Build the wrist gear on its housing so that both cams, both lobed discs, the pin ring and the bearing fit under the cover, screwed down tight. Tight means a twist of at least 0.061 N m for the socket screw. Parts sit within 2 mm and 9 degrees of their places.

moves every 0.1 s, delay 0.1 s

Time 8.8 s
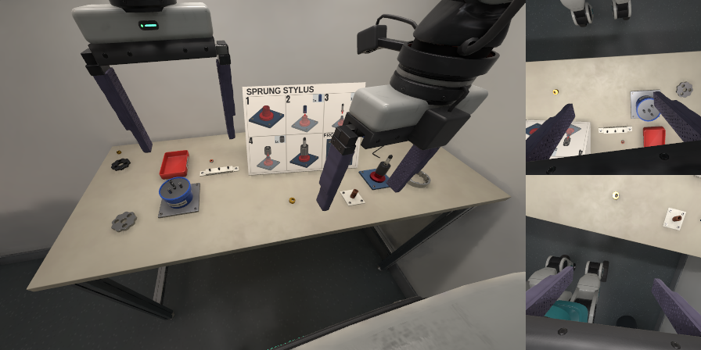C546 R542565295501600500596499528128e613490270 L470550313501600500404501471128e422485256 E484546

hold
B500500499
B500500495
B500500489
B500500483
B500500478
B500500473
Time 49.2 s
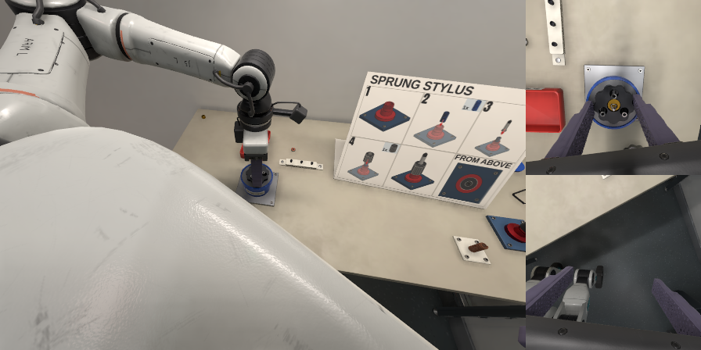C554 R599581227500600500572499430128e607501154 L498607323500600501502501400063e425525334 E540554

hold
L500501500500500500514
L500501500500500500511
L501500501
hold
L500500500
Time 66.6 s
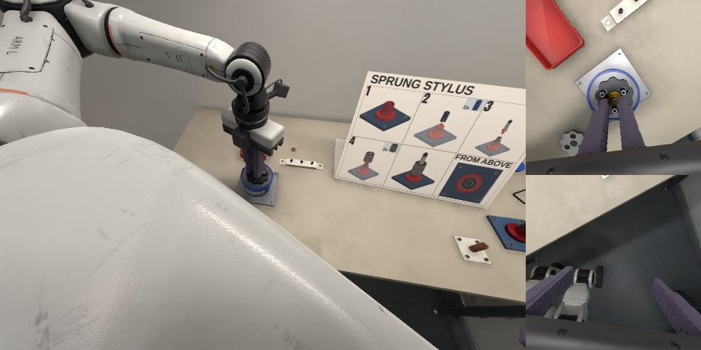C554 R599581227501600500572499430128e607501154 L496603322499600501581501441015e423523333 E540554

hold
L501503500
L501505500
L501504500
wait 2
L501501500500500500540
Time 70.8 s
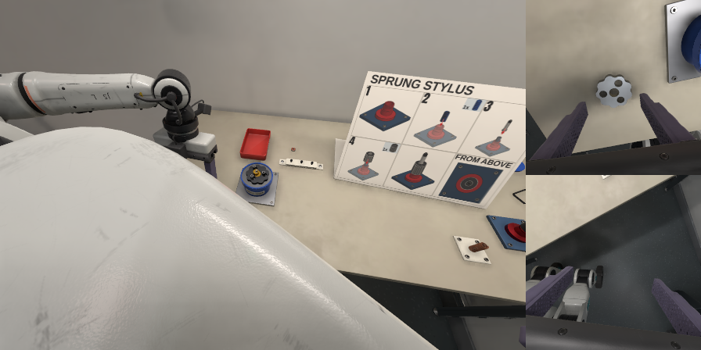C554 R599581227500600500572499430128e607501153 L456615315494598479597501477085e389540306 E540554

L501514502
L500508501
hold
L500501500
hold
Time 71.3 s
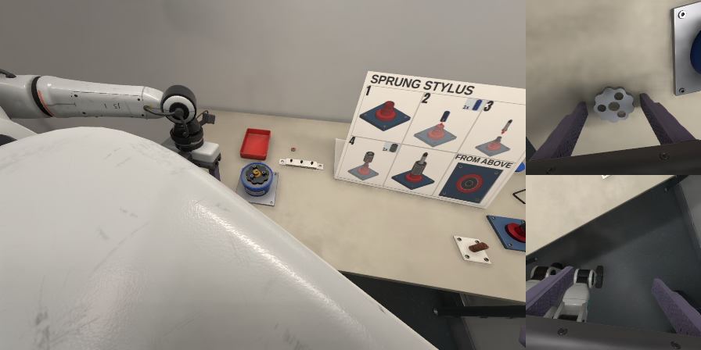C554 R599581227501600500572499430128e607501154 L457622316494598480597501476085e390539308 E540554

hold
L500500500501500500460
L500500500501500500460
L500500500500500500460
L500500500500500500460
L500500500500500500490
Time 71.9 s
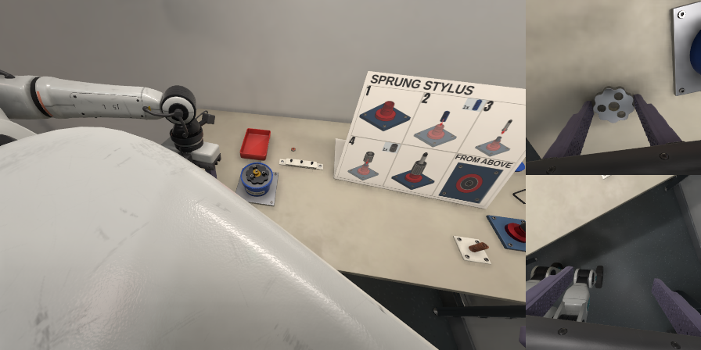C554 R599581227501600500572499430128e607501154 L457622316494598481597501476064e390539308 E540554

L500500500500500500490
L500495501500500500490
L501486501
L501477500
L500470499
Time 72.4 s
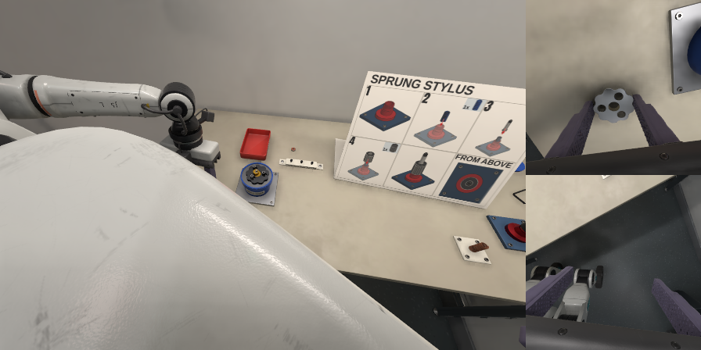C554 R599581227501600500572499430128e607501153 L457619316494598481597501476064e389539307 E540554

L500469499
L501473501
L501482501
L500492501
L500498500
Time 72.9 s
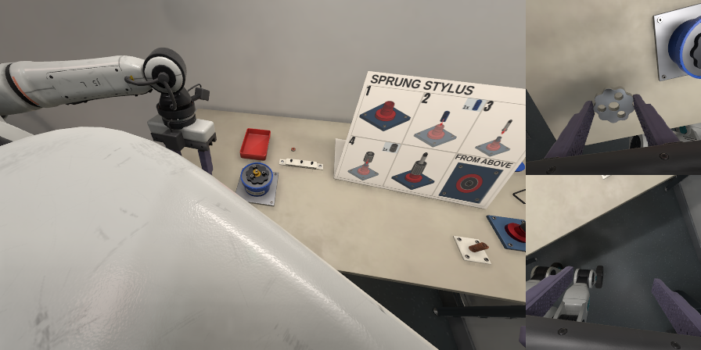C554 R599581227500600500572499430128e607501154 L457605316494598481597501476064e389539306 E540554

hold
hold
L509494502500506500500
L520488504500514500500
L532483506501521499500
